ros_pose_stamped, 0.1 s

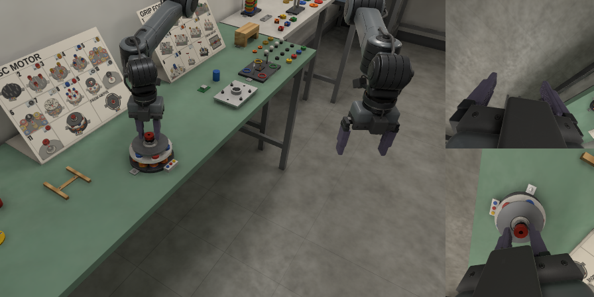R 381 -388 98, 0 0 -100, -2 -100 0, 38. L 570 169 218, 0 0 -100, 0 -100 0, 94. Base. Camera 1244 -185 788, -76 2 -65, 0 100 3
right_pose: {position: {x: 0.3807, y: -0.3875, z: 0.0982}, orientation: {x: 1.000, y: -0.011, z: 0.000, w: 0.002}}
right_gripper: {position: 0.0381}
left_pose: {position: {x: 0.5699, y: 0.1692, z: 0.2184}, orientation: {x: -1.000, y: 0.000, z: 0.000, w: 0.000}}
left_gripper: {position: 0.0940}
base: {forward: 0.0000, left: 0.0000, turn_left: 0.000}

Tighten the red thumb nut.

right_pose: {position: {x: 0.3807, y: -0.3885, z: 0.0982}, orientation: {x: 0.991, y: 0.133, z: 0.001, w: 0.002}}
left_pose: {position: {x: 0.5700, y: 0.1689, z: 0.2184}, orientation: {x: -1.000, y: 0.000, z: 0.000, w: 0.000}}
base: {forward: -0.0002, left: -0.0001, turn_left: 0.000}
